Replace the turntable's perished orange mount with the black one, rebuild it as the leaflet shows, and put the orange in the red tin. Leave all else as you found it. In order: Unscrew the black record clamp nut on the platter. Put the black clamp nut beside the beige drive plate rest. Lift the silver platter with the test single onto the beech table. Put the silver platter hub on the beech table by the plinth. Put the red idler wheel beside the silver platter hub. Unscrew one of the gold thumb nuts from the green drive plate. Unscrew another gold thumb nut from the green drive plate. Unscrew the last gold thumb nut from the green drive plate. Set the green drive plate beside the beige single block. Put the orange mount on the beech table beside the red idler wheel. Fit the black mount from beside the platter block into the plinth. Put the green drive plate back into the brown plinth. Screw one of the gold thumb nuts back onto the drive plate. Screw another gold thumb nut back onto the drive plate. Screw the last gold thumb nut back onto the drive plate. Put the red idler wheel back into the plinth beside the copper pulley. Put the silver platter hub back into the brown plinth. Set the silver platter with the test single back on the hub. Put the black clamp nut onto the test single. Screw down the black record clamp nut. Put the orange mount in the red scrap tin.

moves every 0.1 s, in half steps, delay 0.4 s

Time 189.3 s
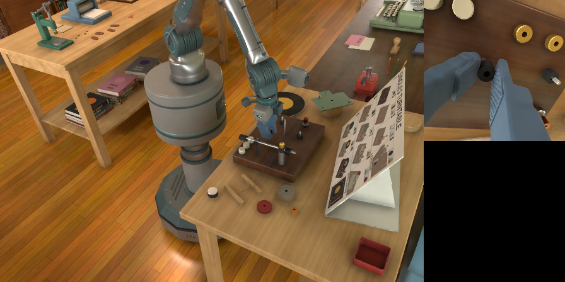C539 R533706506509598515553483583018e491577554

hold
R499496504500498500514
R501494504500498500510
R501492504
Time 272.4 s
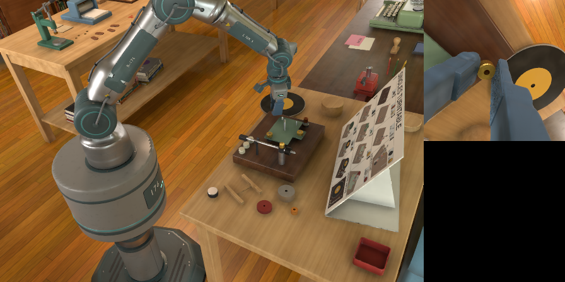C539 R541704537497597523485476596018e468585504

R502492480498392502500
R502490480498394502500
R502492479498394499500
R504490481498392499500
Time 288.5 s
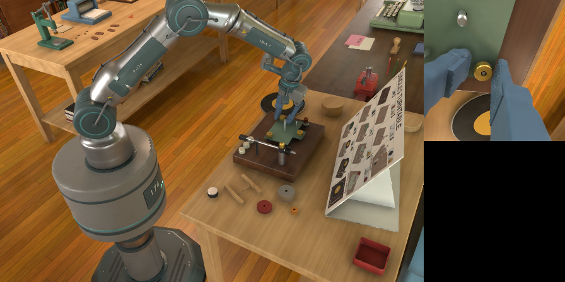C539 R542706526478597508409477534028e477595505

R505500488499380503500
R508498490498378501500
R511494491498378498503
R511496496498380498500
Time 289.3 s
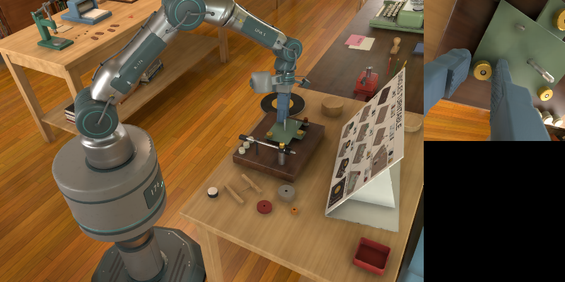C539 R545707521494597478477477405029e472592511

R499502498499500498493
hold
R498502497500502500500
hold
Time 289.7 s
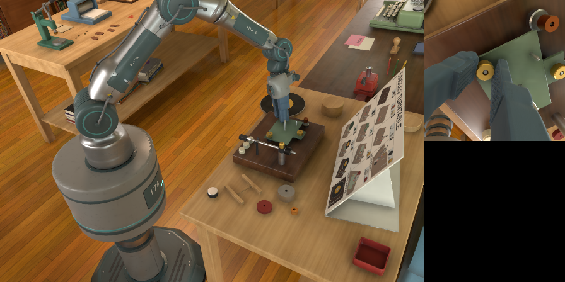C539 R547707522507597478530476408020e469588512

hold
R492502496500552500500
R488504496500602500500
R486504499500620500500
R486504500502622501500
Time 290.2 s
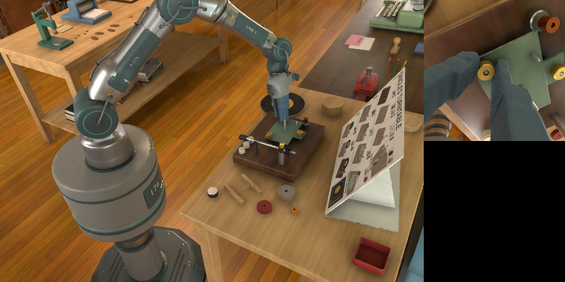C539 R547707522508597477531476408019e469588512

R488504504502624501500
R489504504500622500500
R490504507500622500500
R492504509501622502500
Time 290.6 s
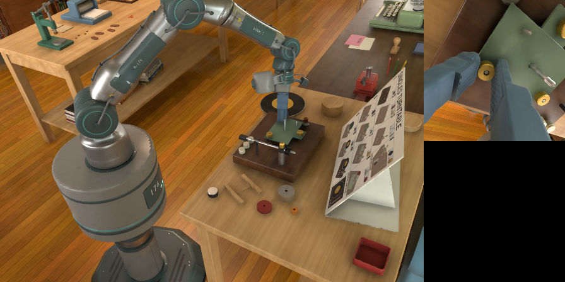C539 R544707523489597479456476414018e474594512

R496504509501624502500
R498504510500624500500
R500504510500622500500
R503504510502622501500
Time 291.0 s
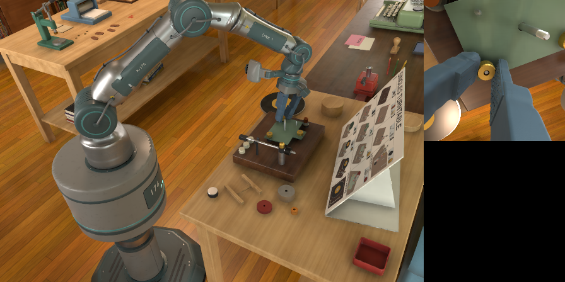C539 R543707524478597493408476470018e477597509

R507504507502624500500
R508504505500624502500
R509504503501622502500
R510504501501622502500
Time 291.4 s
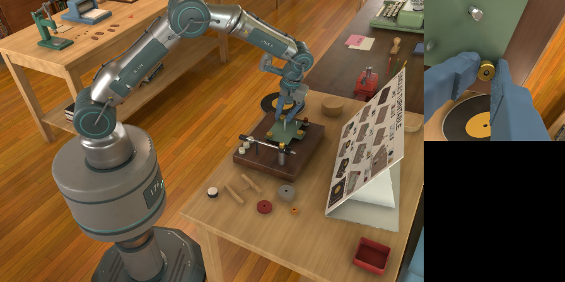C539 R543707527482597516425476562018e476593502

R511504498500622500500
R511504495500620500500
R509504493502612501500
R507502493502604500500
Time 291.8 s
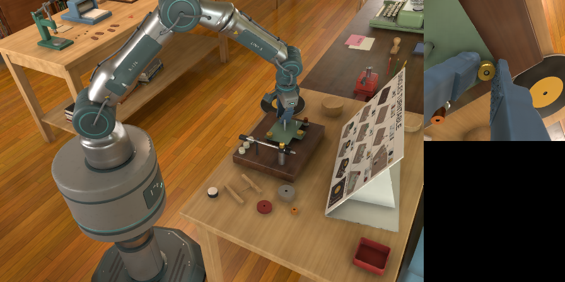C539 R545707528498597524490476597018e472589500

R506502492500598500500
R504502491500594500500
R503502490502592499500
R501502490502592499500
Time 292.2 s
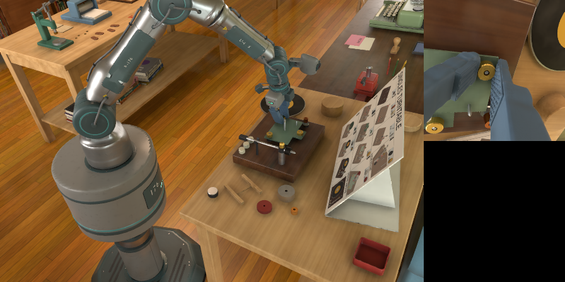C539 R548707527516597518566476571018e467583501

R499502490502592499500
R498504490500592500500
R495504488500600500500
R495504490502602501515
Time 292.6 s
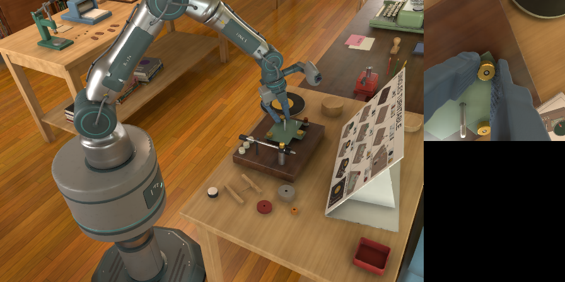C539 R549707525524597501597476506018e464582505

R495500491502570500505
R500498494500524500510
R502498500500466500500
R507494505500420498500
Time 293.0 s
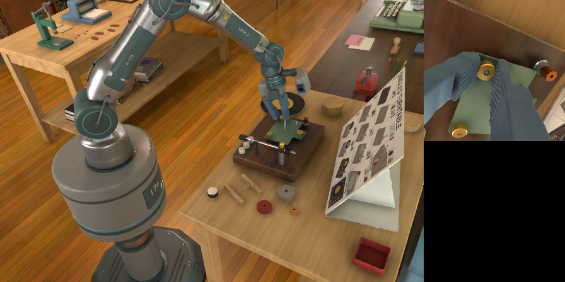C539 R548707524521597487582476449018e465583509

R504496508500402498500
R502496511500402498500
R502496507501406498500
R500498504501408498500
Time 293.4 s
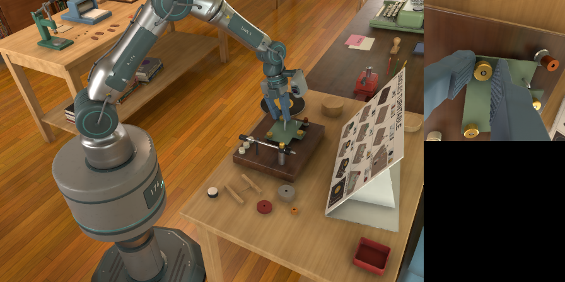C539 R549707523520597487582476447028e466584509

R497502503501410498500
R497500505500410497500
R492500507501406497500
R492502507502402499500
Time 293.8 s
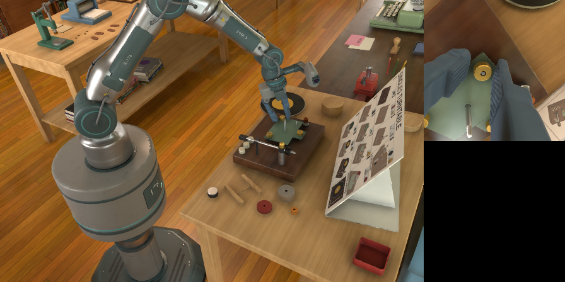C539 R549706527523597505595477522028e464582504

R489502505502394500500
R488502504502386500500
R486500501502380500500
R485500500503378499500
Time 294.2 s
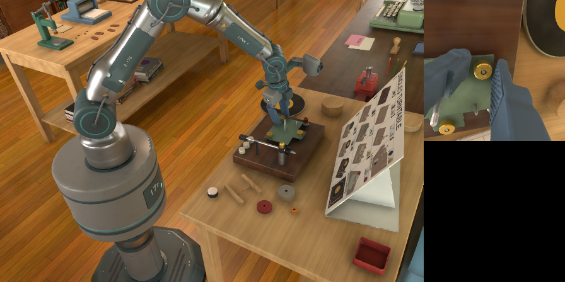C539 R548706528516597517566476571028e465582502

R484500498503378500500
R485502495503378500500
R486502491501380502500
R491502488502380501503
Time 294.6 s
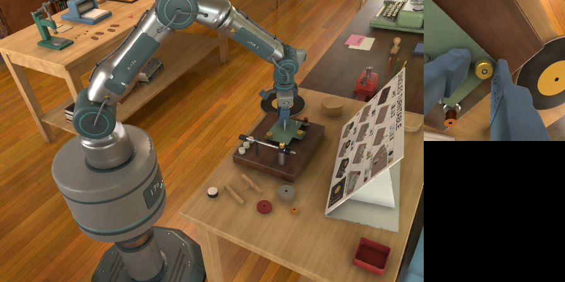C539 R545706529498597523491477597028e470586500

R492502488502378502503
R494504491502384502493
R496506494500424504500
R497510500499470504482
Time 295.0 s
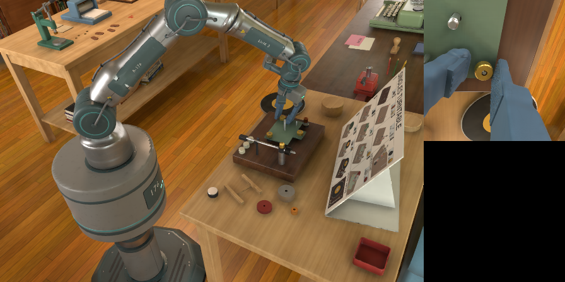C539 R543706526481597512419477554028e475592502

R500504500499494502500
R497504500500504500500
R497504503500540500500
R498504509500582500492
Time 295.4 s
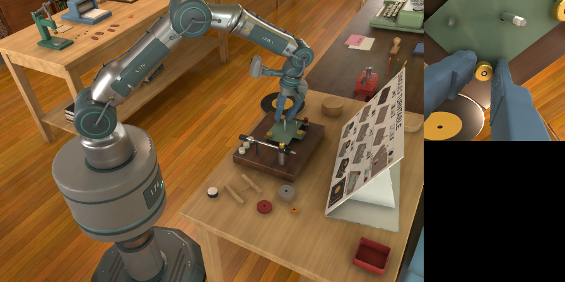C539 R543707525476597498403476491019e478597507

R500504510500606500500
R502504510500610500500
R504504509502610500500
R508502508502608500500
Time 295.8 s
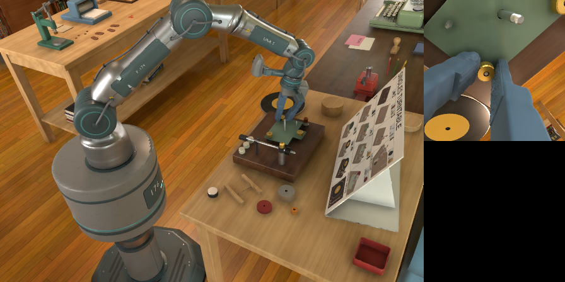C539 R543707525476597502403476509018e478597506

R509504507500608500500
R510504505500610500504
R511504503500610500500
R511504500500610500500
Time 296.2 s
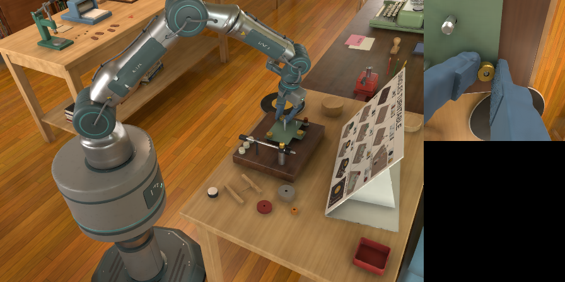C539 R544707527485597519439476575018e476593502

R511504495500610500500
R510502493500608500500
R508502491500604500500
R506502490500600500500
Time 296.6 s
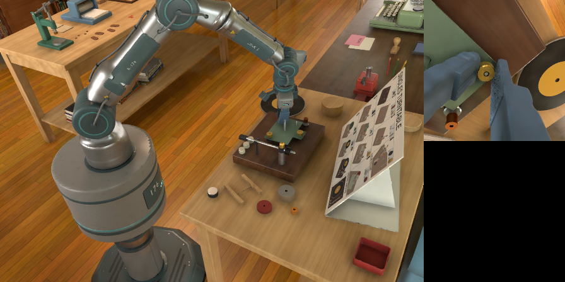C539 R546707528505597524521476595018e470586500

R505502493502572500500
R501504496502536499500
R499504498501512497490
hold
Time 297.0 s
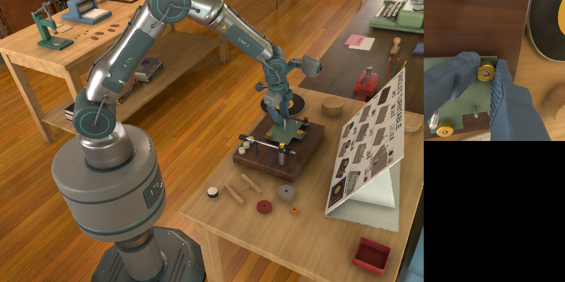C539 R548707527518597515575476562018e466583502

hold
hold
hold
R498500501500502500514
